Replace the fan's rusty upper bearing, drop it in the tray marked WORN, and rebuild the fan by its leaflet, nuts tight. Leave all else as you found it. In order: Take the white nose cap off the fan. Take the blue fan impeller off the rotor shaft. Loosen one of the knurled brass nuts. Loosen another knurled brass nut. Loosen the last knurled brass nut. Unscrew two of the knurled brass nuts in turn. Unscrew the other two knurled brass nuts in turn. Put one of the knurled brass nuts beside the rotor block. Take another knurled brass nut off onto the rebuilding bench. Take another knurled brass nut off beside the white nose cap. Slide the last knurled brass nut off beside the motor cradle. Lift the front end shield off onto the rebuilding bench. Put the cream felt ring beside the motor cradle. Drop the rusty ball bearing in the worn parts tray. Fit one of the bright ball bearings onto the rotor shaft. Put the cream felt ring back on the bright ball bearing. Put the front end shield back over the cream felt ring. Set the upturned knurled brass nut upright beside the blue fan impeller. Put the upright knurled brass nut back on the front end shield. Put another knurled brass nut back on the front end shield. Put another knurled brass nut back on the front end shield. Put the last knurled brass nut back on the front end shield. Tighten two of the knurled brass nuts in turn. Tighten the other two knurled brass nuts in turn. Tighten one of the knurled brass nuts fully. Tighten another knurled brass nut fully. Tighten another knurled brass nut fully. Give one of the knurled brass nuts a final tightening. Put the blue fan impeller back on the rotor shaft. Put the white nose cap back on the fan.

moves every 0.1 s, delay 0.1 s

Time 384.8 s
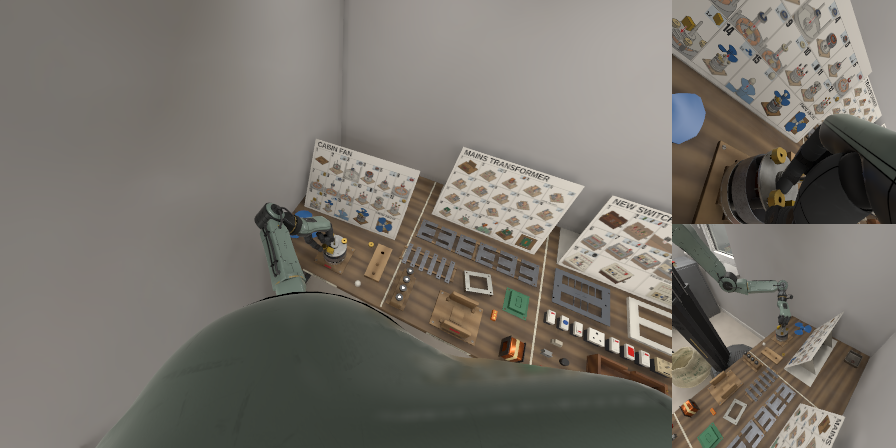C558 R487724367528591471579495561006t520539648i521575650m508554577r486552568e479656282 E483557

Rt500503499i500497499m500499500
Rt500499500i500501500m500500501r500500501
Rm500500501
Rt500499500i500501500
Rt501499500i500501500
Rt500497499i499503499
Rt500497499i499503499
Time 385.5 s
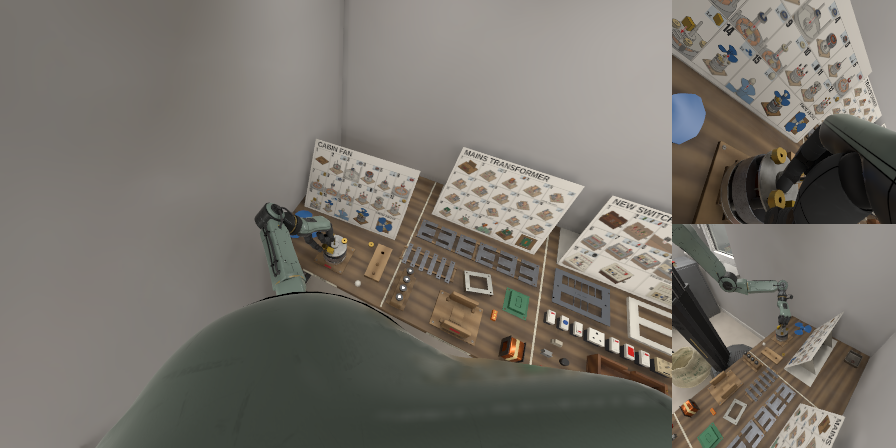C558 R488724367528591471579495561009t520537649i521577651m508554577r486552569e479656282 E483557

Rt500497500m500499502r500499501
Ri500501500m500500502r500498505
Rm500500502
Rm500500502
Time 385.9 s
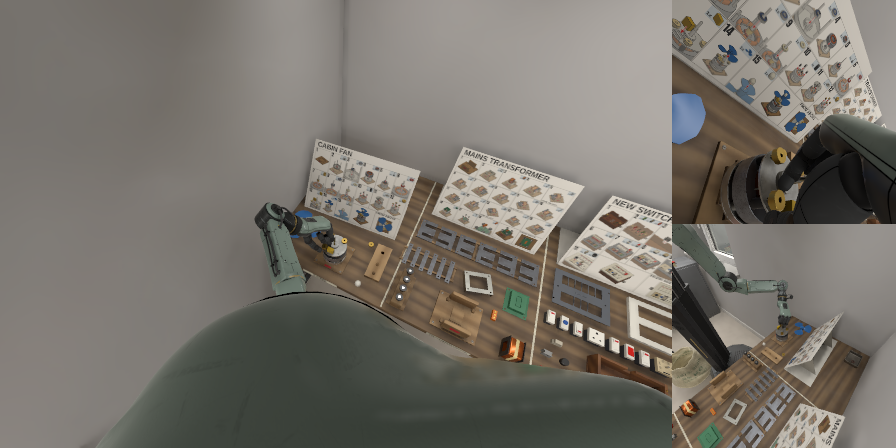C558 R488724367528591471579495561014t520534648i520579650m508553579r486551570e479656282 E483557

R500497500m500500502
R500485500m500500502
R500470500t500499500m500500503r500499502
R503456501r500499504
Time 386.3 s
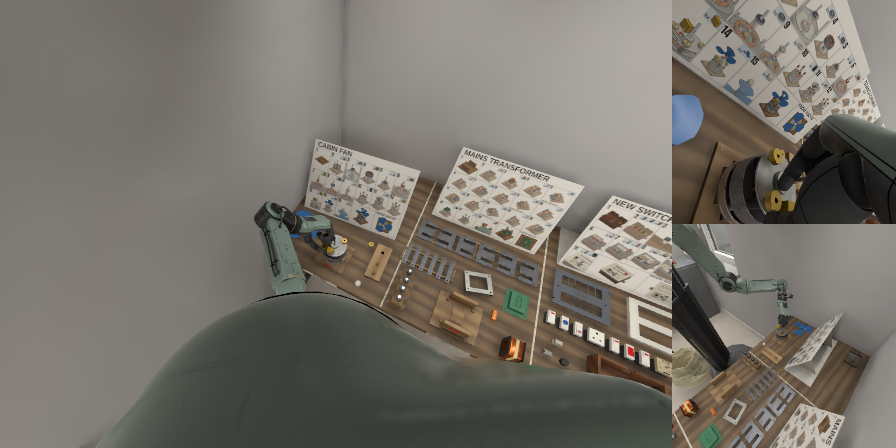C558 R488721367528591471579495561014t520534648i520580650m508553581r486550574e479656282 E483557

R509451502500499501500m500500503r500499504
R525467506503494506500m499500503r500499503
R541489510506488511500t500499500r500500502
R549510511508485513500m500500503
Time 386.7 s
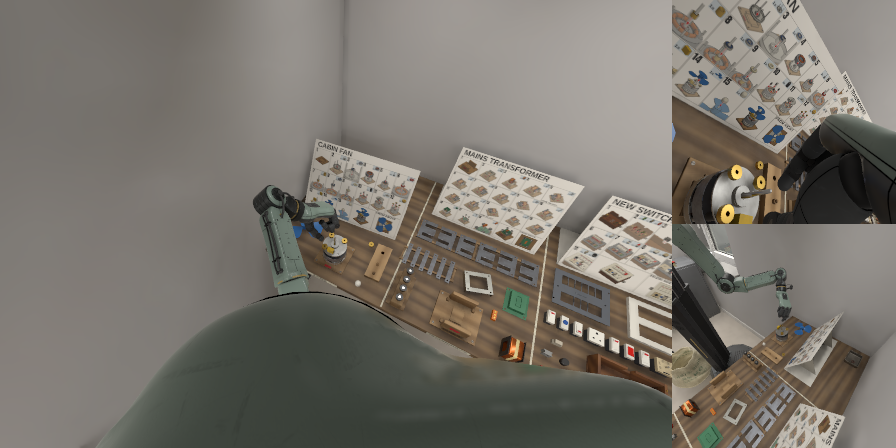C558 R493703369525593474577497564015t520533648i520580650m508553584r487549578e483658279 E483557

R550523512509485513500m500500503r500500501
R548529511509485512500
R546530512509486512500i500501500m500500502
R545530511509487512500m500500502
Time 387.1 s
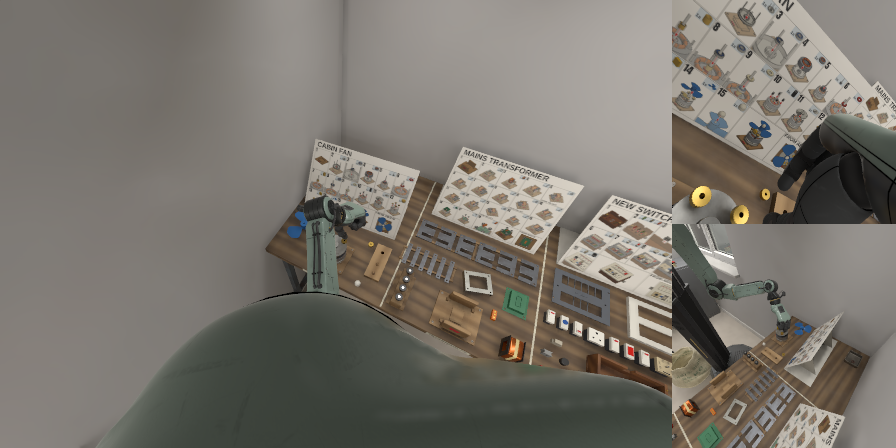C558 R512711374510599489560503580015t519532648i521580650m508553587r487549579e493662268 E483557

R543531510509487512500
R538532508509489510500
R528531507507493506500
R517531504504496503500
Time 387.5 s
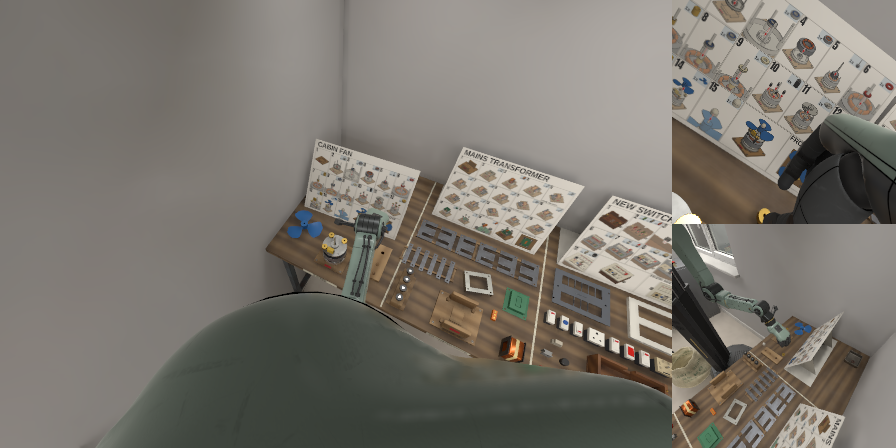C558 R530725379494600501543502590016t519532648i521581650m508553589r487548580e501662267 E483557

R508531502
R504527500
R501519500501500500500
R500510500
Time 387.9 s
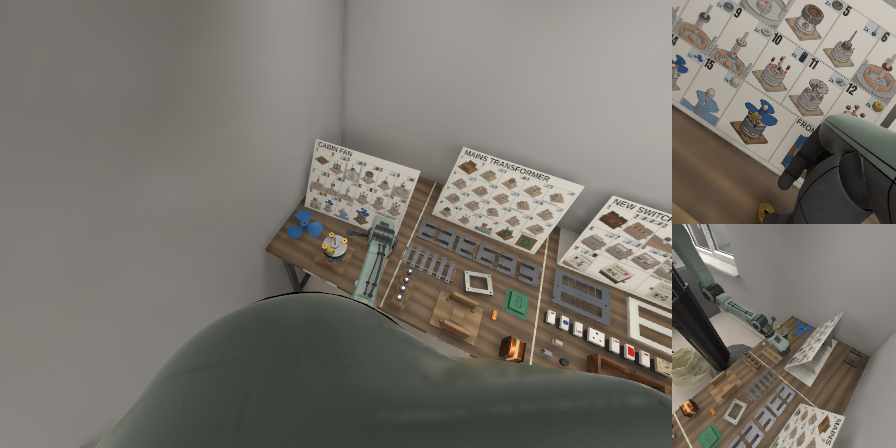C558 R535738380491600503540501592016t519532648i521581650m508553589r487548580e504661270 E483557

R500504500
hold
hold
R500507500
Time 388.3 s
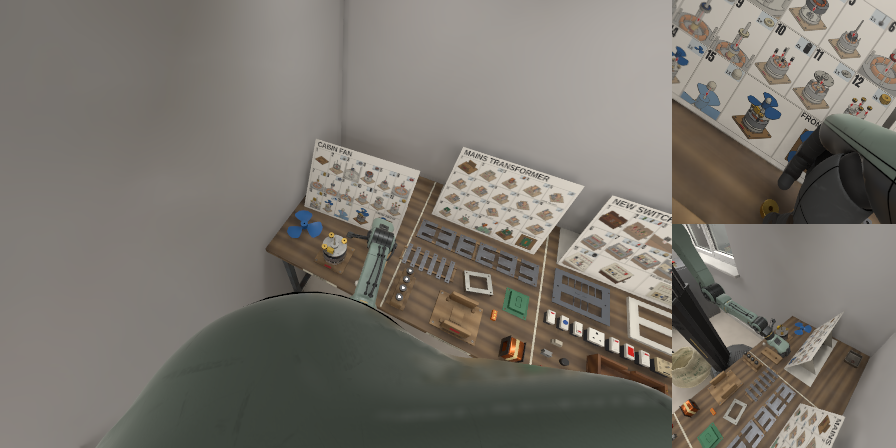C558 R535740381490599504539500592016t519532648i521581650m508553589r487548580e505661271 E483557

R501514500
R501514500
R500511500
R500506500
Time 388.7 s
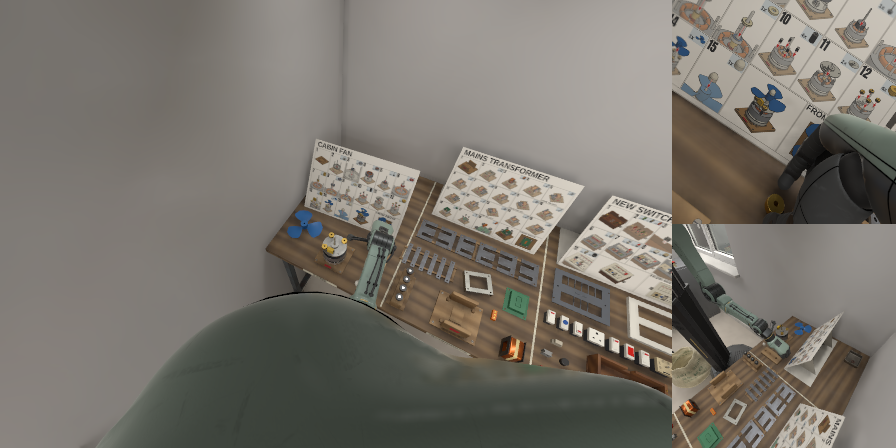C558 R535745381490599504539500592016t519532648i521581650m508553589r487548580e505660272 E483557

hold
hold
Rt500501500
Rt500505500i500496500
Rt500508500i500493500
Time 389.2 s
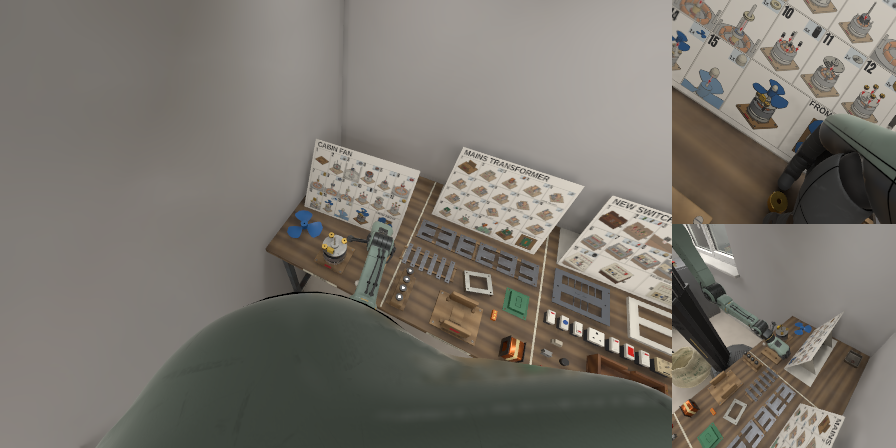C558 R535746381490599504539500592016t519532648i521581650m508553589r487548580e505660273 E483557

Rt500504500i501490500
Rt500503500i500496500
Ri500499499
Rt501507498i501496498m500500498r500500498
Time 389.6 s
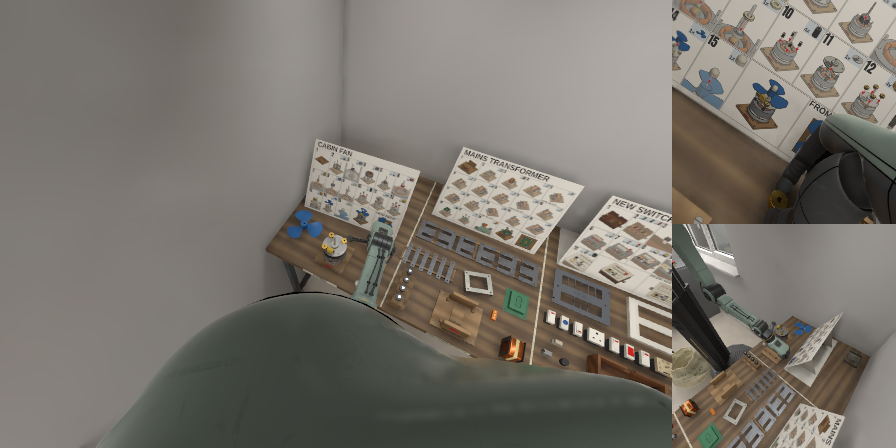C558 R535746381490599504539500592008t519536649i521575650m508553589r487548580e505660273 E483557

Rt501511497i501492497m500500496r500500496
Rt501511497i501491498
Ri501490497m500500496r500500496
Rm500500496r500500497
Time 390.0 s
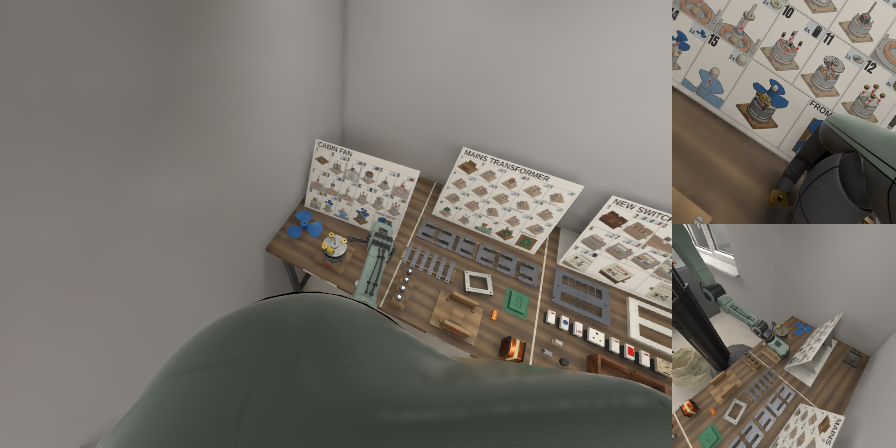C558 R535746381490599504539500592006t519539648i521575650m508553586r487548576e505660273 E483557

Rr500500497
Rt502510497m500500496r500501497
R500497500
R499485499m500500496r500501497
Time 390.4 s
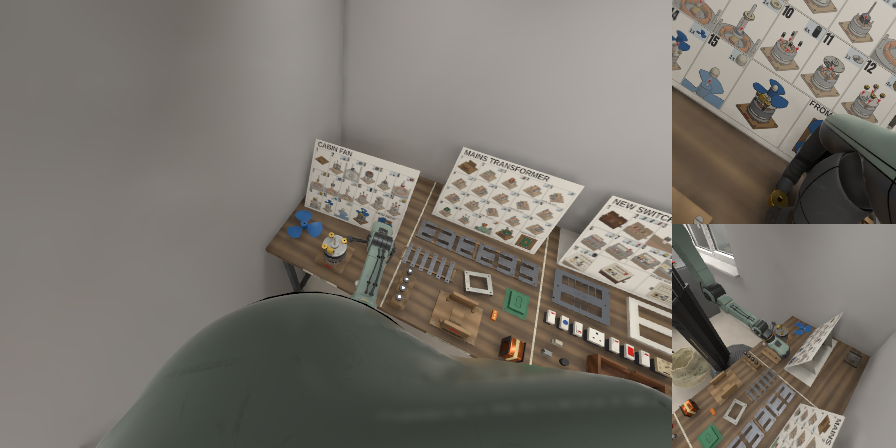C558 R535746381490599504539500592006t519539648i521574649m508553582r487549572e505660273 E483557

R497472498
R489463494m500500497r500501497
R481460489m500501497
R471463483
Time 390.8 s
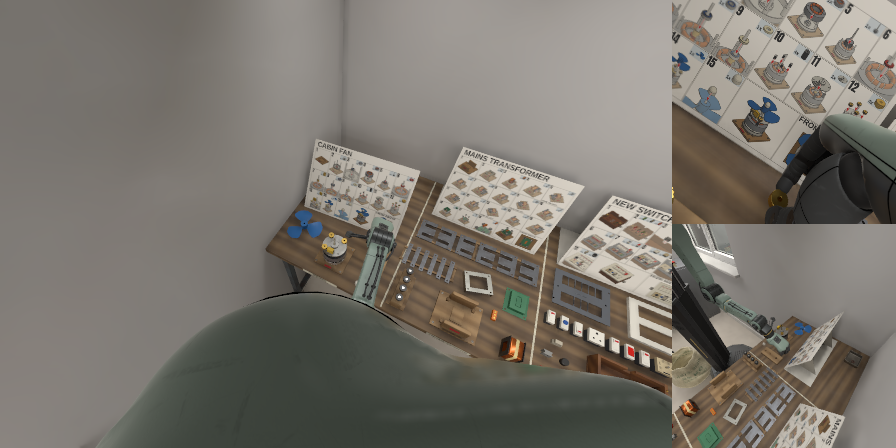C558 R533736379491599504540500592006t520539648i521574649m508553578r487550569e503662267 E483557

R462469478r500501499
R458474475
R457475474
R458479475499501501500
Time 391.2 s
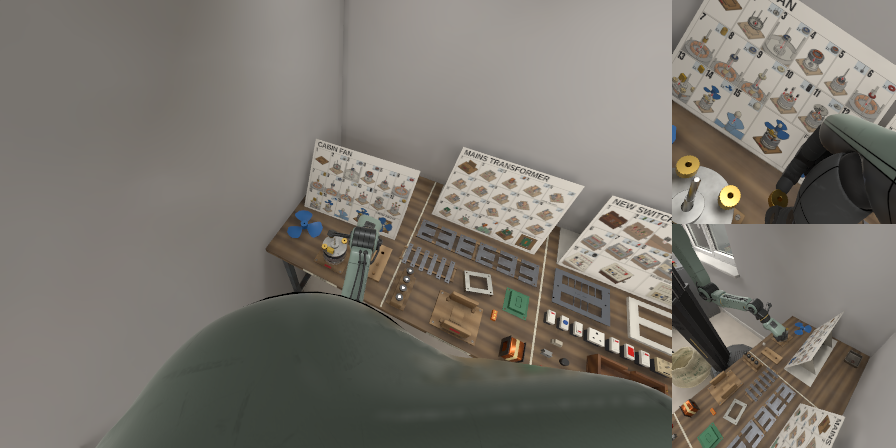C558 R518721371491599505540499592007t520539648i521574649m508554576r486551568e497665254 E483557

R462484478
R473499484
R485516492
R494520497
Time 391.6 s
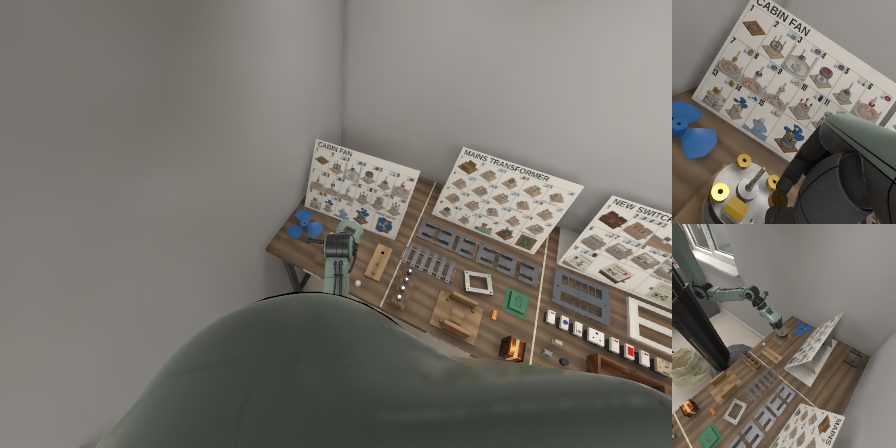C558 R503715362491599505541499591007t520539648i521574649m508554576r486551568e494666244 E483557

R498513500
R500506500
hold
hold
